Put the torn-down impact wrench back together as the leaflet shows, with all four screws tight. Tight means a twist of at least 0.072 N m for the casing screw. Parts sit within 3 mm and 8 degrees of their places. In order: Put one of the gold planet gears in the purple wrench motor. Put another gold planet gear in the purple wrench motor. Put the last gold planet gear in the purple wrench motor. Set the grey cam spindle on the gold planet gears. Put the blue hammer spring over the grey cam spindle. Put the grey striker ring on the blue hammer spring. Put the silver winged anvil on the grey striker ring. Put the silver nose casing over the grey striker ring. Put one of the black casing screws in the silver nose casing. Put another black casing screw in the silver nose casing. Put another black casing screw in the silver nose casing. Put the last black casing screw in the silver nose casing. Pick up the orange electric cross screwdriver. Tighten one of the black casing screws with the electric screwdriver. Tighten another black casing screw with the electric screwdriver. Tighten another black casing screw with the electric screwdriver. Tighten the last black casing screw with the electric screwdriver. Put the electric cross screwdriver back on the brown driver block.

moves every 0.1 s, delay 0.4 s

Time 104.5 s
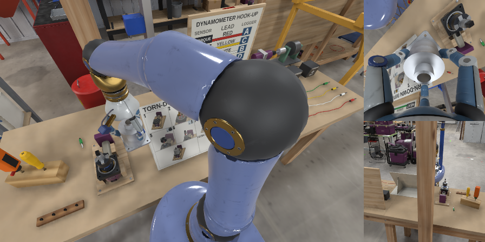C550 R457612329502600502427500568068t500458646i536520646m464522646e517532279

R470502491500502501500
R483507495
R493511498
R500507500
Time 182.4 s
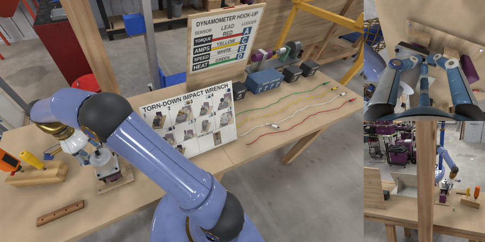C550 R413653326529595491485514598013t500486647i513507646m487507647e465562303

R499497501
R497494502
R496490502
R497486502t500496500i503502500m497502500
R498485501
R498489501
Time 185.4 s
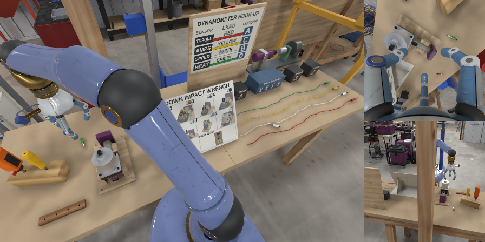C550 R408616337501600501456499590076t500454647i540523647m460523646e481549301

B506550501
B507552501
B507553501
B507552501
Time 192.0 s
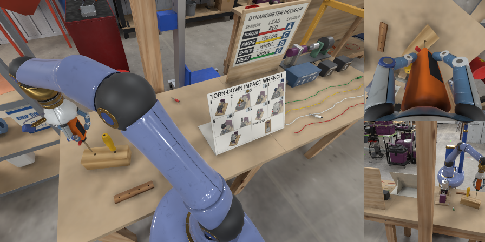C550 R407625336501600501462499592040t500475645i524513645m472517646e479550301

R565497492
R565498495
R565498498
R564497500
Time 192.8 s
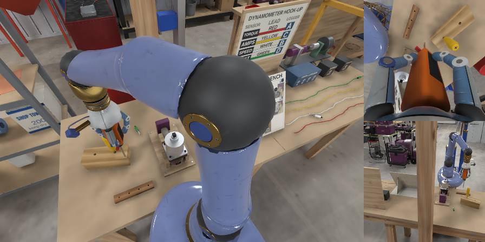C550 R450615326500600502462498592040t500475645i523513645m472516646e514532281

R539500504
R527502506
R516506508
R508510508
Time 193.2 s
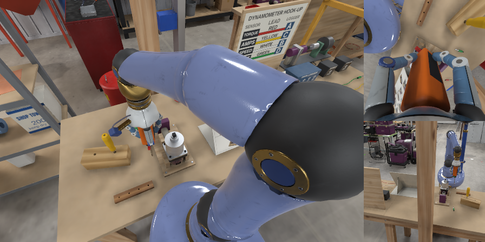C550 R475614326500600501462499592040t500475645i523513645m471516646e528531269

R503507505
hold
hold
Rt499529484i461483473m542476471
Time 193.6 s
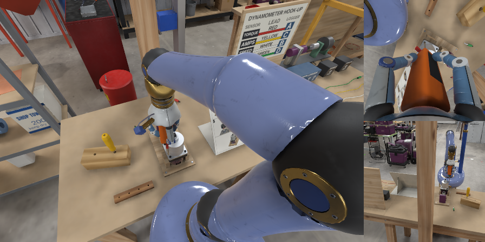C550 R488616328500600501462499592040t500475645i523514645m471516646e532532265

hold
R500500500
R500502501
R500504502
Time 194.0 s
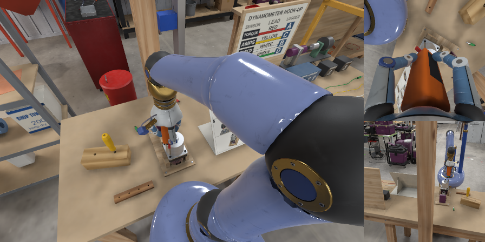C550 R489618329501600501462499592040t500475645i523514645m471516646e531532266

R500504501
R500503500
R500503500500501500500
R500504500m543477470
R500504500
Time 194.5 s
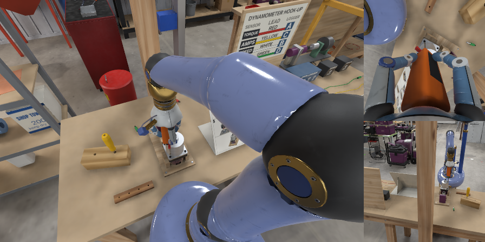C550 R489619330501600501462499592040t500475645i523514645m471516646e530532267

R500503499500501500500
R500503499t499528485
R500504499501501500500
R501504500
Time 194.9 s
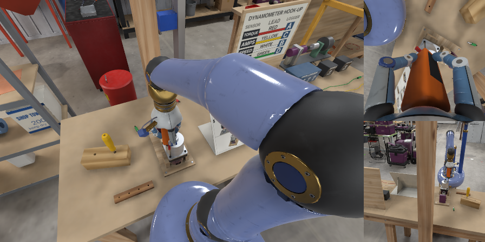C550 R489621330501600501463499593040t500475645i523514645m471516646e530532268

R501504500500501500500
R501504501
R501503501499501499500
R500503501500501499500
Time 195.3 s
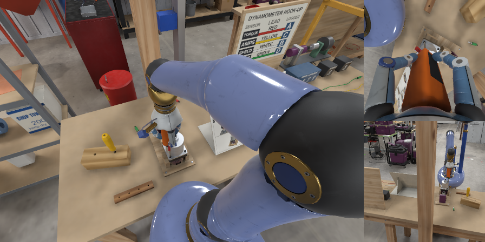C550 R489622330501600502464499593040t500476645i523514645m471517646e529532268

R499503501500501500500
R500503501500501500500t499527486i461483475
R499503501
R499503500500501500500
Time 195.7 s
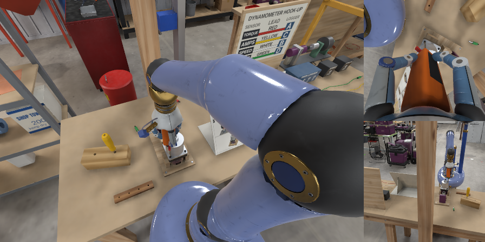C550 R489622330501600501465499594040t500476645i523514645m471517646e529531268

R499503499
R500503499500501500500
R500503500500501499500
R500503500500502500500
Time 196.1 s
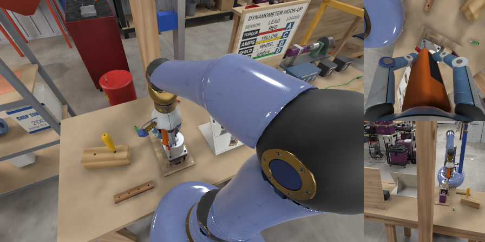C550 R488622330501600501466499594040t500476645i523514645m471517646e529531268

hold
R501503500500501500500
hold
R500503500500501500500
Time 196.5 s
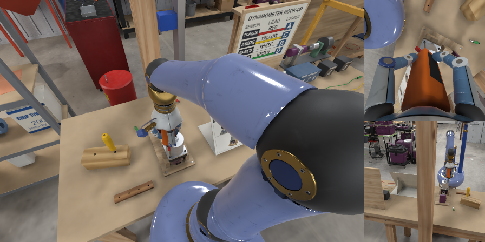C550 R488622330502600501468500595040t500476645i523514645m471517646e529531268

hold
R500504500500501500500t499527486i461484475m543477469
Rt499527486
R500503500500501499500t499526486
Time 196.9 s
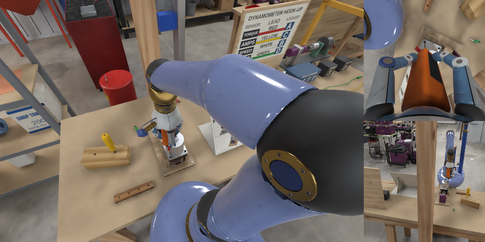C550 R489623330501600501469499595040t500476645i523514645m471517646e529531268

Rt499526486
R500503500500501500500t499526487
R500503500500501500500
R500503500500501500500
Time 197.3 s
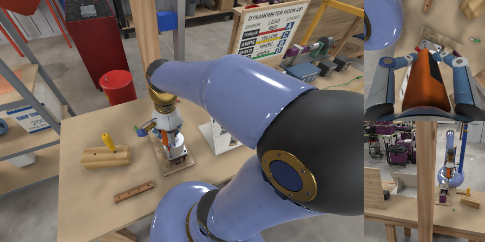C550 R488623330501600501470499596040t500476645i523514645m471517646e529531268

R500503500500501500500
R500504500500501500500
R500503500500501500500
R500503500500501500500t499526487i462485476
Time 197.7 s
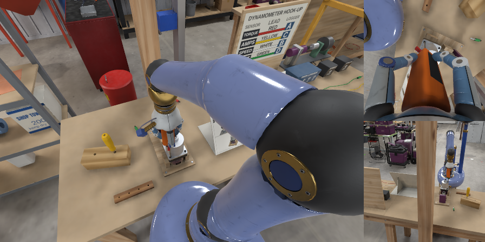C550 R488623330502600501472499596040t500476645i523514645m471517646e529531268

R500503500500501500500t499526487
R501504500500501500500t499526487
R500503500500502500500t499526488
R500503500t499525488
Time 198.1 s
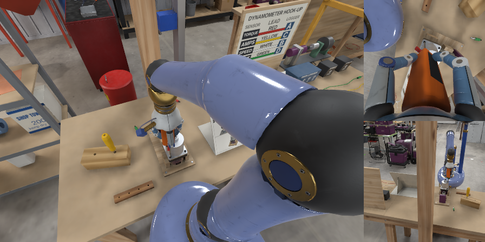C550 R488623330501600501473499596040t500476645i523514645m471517646e529531268

Rt499525488
R500504500500501499500t499526487
Rt499526487
R500503500500501500500t499525487
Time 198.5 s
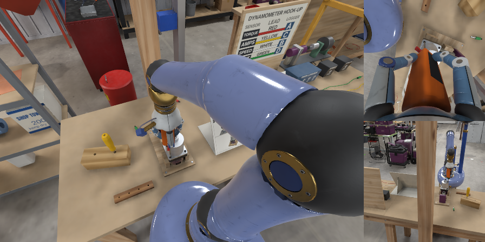C550 R488623330501600501475499597040t500476645i523514645m471517646e529531268

Rt499525487
R501503500500501500500t499525487m544478468
Rt499525488
R500504500500502500500t498525488
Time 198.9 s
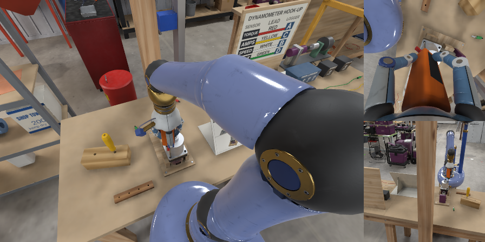C550 R488623330502600501476499597040t500475645i523514645m471517646e529531268

Rt498525488i462486476
R501503500t498525488
R501503500500501500500t498525488i462486477
Rt498525488
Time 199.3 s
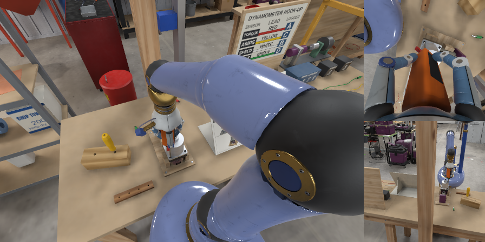C550 R488623330502600501477499597040t500476645i523514645m472517646e529531268

R500503500500501500500t498525488
R500499500500500500500t498524488m543476468
Rt498524488
Rt498524488i461487476
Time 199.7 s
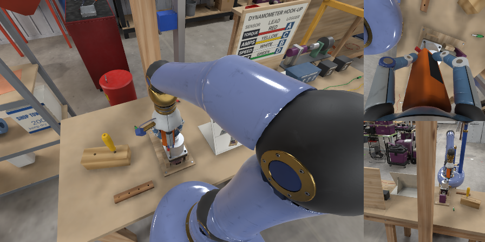C550 R488623330501600501479499598040t500476645i523514645m472518646e529531268

Rt498524488
Rt498524488
Rt498524488
R500499500500495500500t498524489
R500498500500488500500t498524489
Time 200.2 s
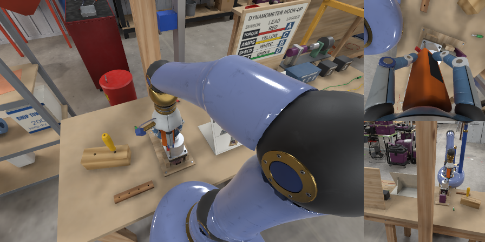C550 R488623330501600501478499598040t500476645i524514646m472518646e529531268

R500496501500486500500t498524489
R500494501501488500500t498524488i461487476
R500490500501493500500t498524488
R501486499t498524488i461488477
R509487494500499499500t498524488
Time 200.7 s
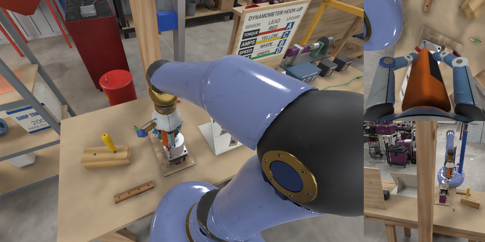C550 R489623330501600501468499595040t500475645i523514646m472517646e529531268

R519491489t498524489
R528495493501500499500t498524489
R532498505t498524489
R525501519t498524488
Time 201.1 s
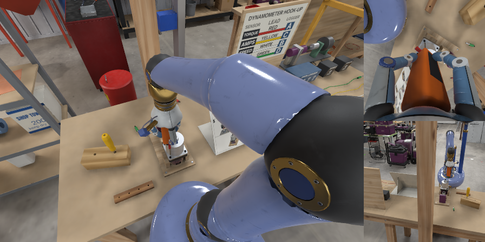C550 R489619330501600502460498592040t500475645i523514646m472517646e530532267

R515503528t498524488
R507502523t498524488
R503501510t498524488
Rt498524488
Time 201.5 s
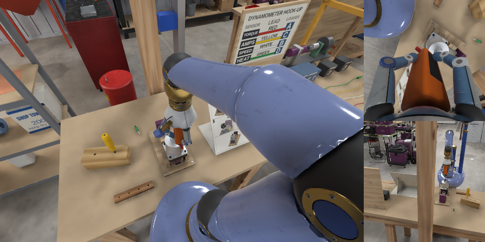C550 R501617329501600503460498591040t500475646i523514646m472517646e535533261

R500499499t498524488
Rt498524488
Rt498524488
Rt498524488
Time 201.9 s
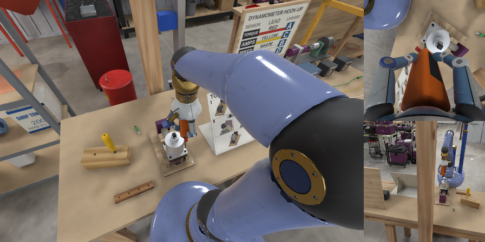C550 R504619336502600503460498591040t500475646i523514646m472517646e532532266

R501501498t498524488
R501503497t498524488
R500504498t498524488
R500504500t498524488
R500504501500501500500t498524488
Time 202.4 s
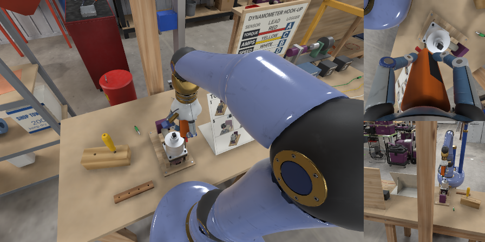C550 R504619336502600503460498591040t500475646i523514646m472517646e532532266

R500503500t498524488
R500503500t498524488
R500503500500501500500t498524488i461488477
R501504500t498524488m544477467
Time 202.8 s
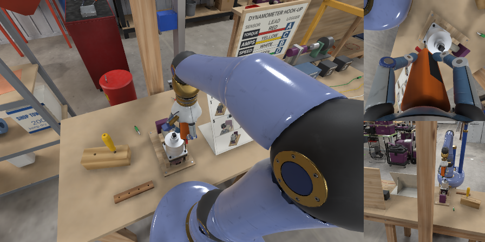C550 R504621336502600503460498591040t500475646i523514646m472517646e532532266

R501504500500501500500t498524488
R501504500t498523489
R501504501500501500500t498523489
R500503501t498523489
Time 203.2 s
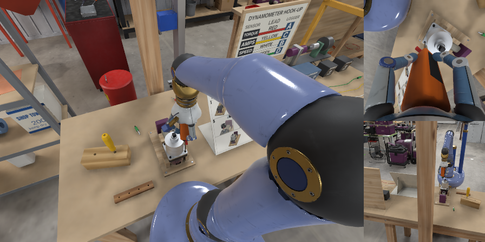C550 R504622336502600503461498592040t500476645i523514646m472517646e531532266

R500503501500501499500t498523489
R499503500500501499500t498523489
R499503500t498523489
R499503500500501500500t498523489i461488477
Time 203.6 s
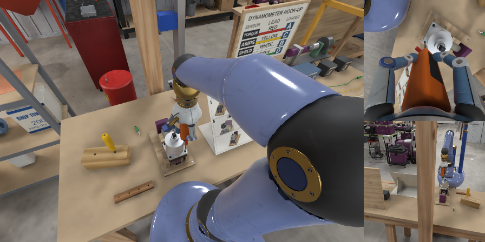C550 R504622336502600503462498593040t500476645i523515646m472517646e531532267

R500503499t498523489
R500503499500501500500t498523489
R501503499500501500500t498523489
R501503499500501500500t498523489
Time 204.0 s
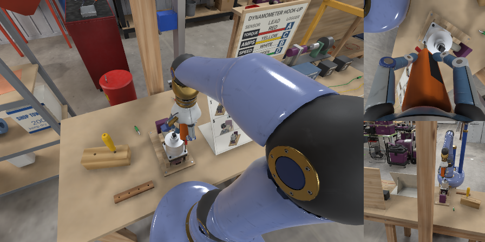C550 R503622336502600503463498593040t500476645i523515646m472517646e531532267

R501503500500501500500t498523489m544477467
Rt498523489
R501503501499502500500t498523489
Rt498523489
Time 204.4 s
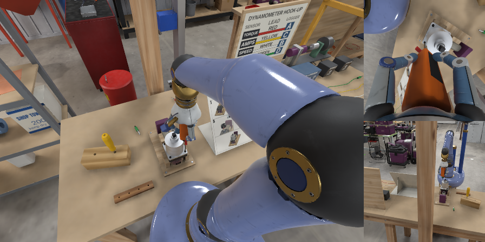C550 R503622335502600503465498594040t500476645i523515646m472517646e531532266

Rt498523489
R500503500500501499500t498523489
Rt498523489
R500503500500501500500t498523489i461489477
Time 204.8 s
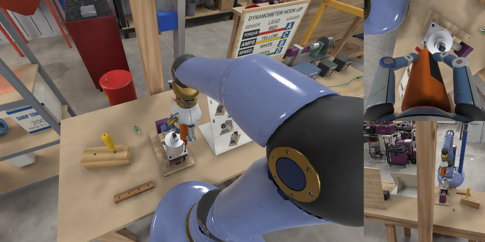C550 R503623336502600502466498594040t500476645i523515646m472517646e531532267

R501503500500501500500t498523489
R501503500500501500500t498522489
R500503500500501500500t498522489
Rt498522489
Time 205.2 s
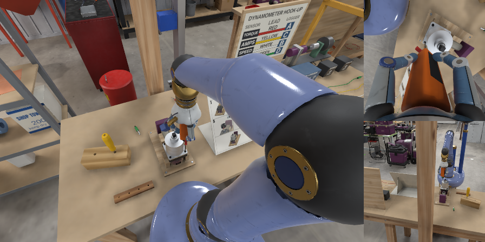C550 R503623336503600503467498595040t500476645i523515646m472517646e531532267

R500504500500501500500t498522489
Rt498522490
R501503500500501499500t498522490
R501503500500502499500t498522490m544478467
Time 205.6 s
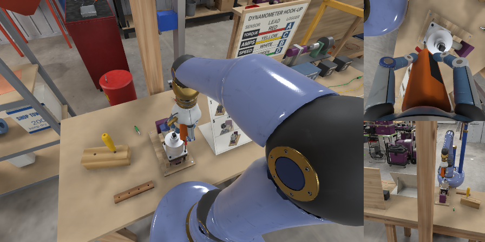C550 R503623336502600503469498595040t500476645i523515646m471517646e531532267

Rt498522490
Rt498522490
R501503500499501500500t498522490
Rt498522490
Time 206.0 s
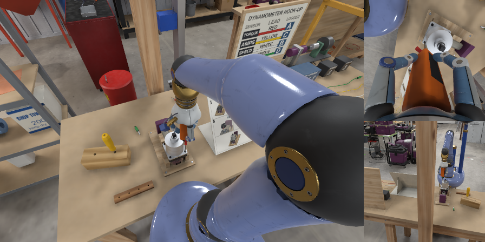C550 R503623336503600503470498595040t500476645i522515646m471517646e531532267

R500503500500501500500t498522490
R500503500t498522490
R501503500500501499500t498522490
R501503501500502499500t498522490i461488477
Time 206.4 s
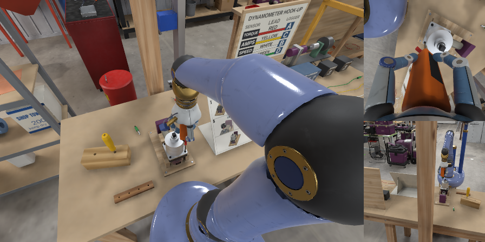C550 R503623336502600502472498596040t500476645i522515646m471517646e531532267

Rt498522490m545478467
R500503500500501500500t498522490
Rt498522490
R501503500500501500500t498522490
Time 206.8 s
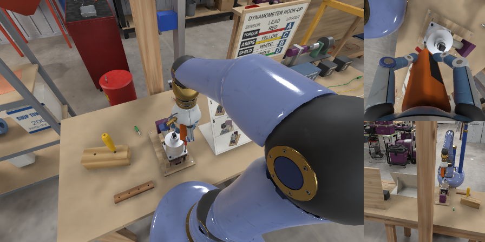C550 R503623336502600503473498596040t500476645i522515646m471517646e531532267

Rt498521490
R501503500500501499500t498521490
R500504500500501499500t498521490
R500503500500501500500t498521490
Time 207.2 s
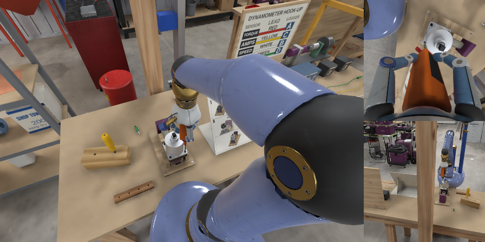C550 R503623336502600503474498597040t500476645i523515646m471517646e530532267

R501503500500501500500t498521490
R500499500500500500500t498521490
Rt498521490
Rt498521490i457492476m542472464
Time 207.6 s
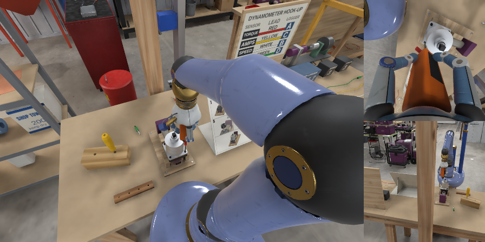C550 R503623336502600503475498597040t500476645i523515646m472518646e530532267

Rt498521490i455495476m540469463
Rt499521490i453497475m537467465
R500499500500497499500t499521490i452498475m536467466
R500498500500486499500t499521490m537465463
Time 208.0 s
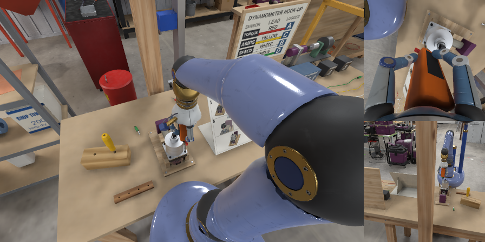C550 R503623335502600502474498596040t500477645i528509646m479523644e531532266

R501497500501479500500t499521490m536466464
R501495501501479500500t499522489m535469469
R501491501501484499500t499524488
R500485501
